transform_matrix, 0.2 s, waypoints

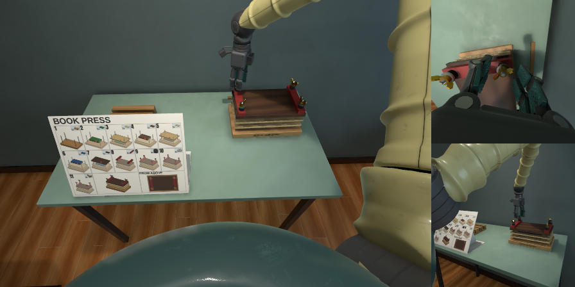R 834 -301 189, 0 -1 -100, 80 -60 1, 54. Head -14 52. Camera 124 -19 722, 60 -15 -78, -25 -97 0
matrix: 0.596 0.803 0.001 0.834 0.803 -0.596 -0.007 -0.301 -0.005 0.005 -1.000 0.189; gripper: 0.054
head: -0.251 0.902

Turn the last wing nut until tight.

matrix: 0.184 0.983 0.004 0.833 0.983 -0.184 -0.005 -0.302 -0.005 0.005 -1.000 0.187
